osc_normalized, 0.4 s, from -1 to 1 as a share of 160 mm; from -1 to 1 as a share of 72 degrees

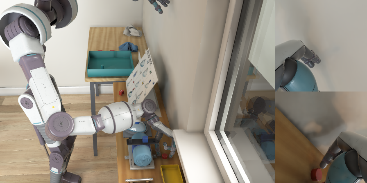R 737 -287 24, 3 -53 -85, 100 2 3, 22, tips 21 28 153, 22 88 155, 9 54 93. L 624 168 637, 82 -6 -57, -11 -99 -4, 119, tips 21 13 152, 30 -130 154, 6 -130 154. Camera 773 -1442 1131, -14 83 -54, 98 19 4

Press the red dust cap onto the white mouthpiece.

[-0.002, 0.001, -0.033, 0.000, 0.000, 0.000, 0.62, 0.006, 0.004, 0.002, 0.000, 0.000, 0.000, 0.000, 0.000, 0.000, 0.000, 0.000, 0.000, 0.000, 0.000, 0.000, -1.00, 0.000, 0.000, 0.000, 0.000, 0.000, 0.000, 0.000, 0.000, 0.000]
